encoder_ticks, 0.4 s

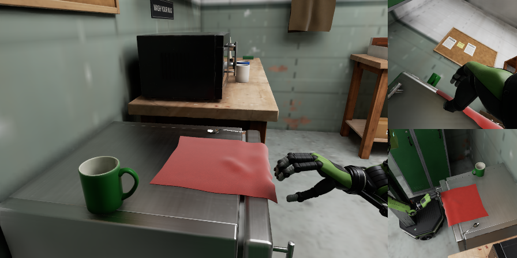R joints -31 15 65 67 14, 278 -241 12, 88 17 -45, 44 8 89, 50, tips 15 14 125, 21 80 125, 4 79 125, -12 80 122. Torso joints 856. Camera 389 282 354, 18 -91 -37, -98 -19 -2
1693,2220,2793,2813,2202,50,15,14,125,21,80,125,4,79,125,-12,80,122,856

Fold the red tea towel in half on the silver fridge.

1741,2203,2750,2816,2194,50,15,15,125,21,79,125,4,79,125,-12,81,122,856
